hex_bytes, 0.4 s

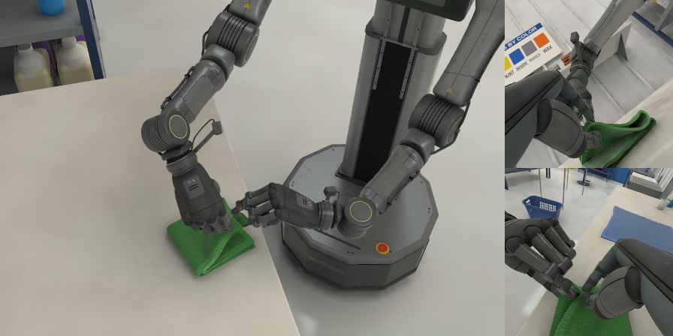R -43 1045 778, 32 94 10, 31 0 -95, 0, tips 11 48 146, 19 64 148, 8 54 74, -12 51 66, -26 49 61. L -8 1049 801, -87 48 -7, 49 87 -8, 11, tips 18 -35 148, 18 -76 149, 7 -52 88, -12 -48 79, -25 -47 71. Camera 1120, 1 74 67, 100 -1 0

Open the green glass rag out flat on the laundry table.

8007FF800800800800FFF8008008008008008008008008008008008008008008007FD7FA80B800800800E7C800800800800800800800800800800800800800800800
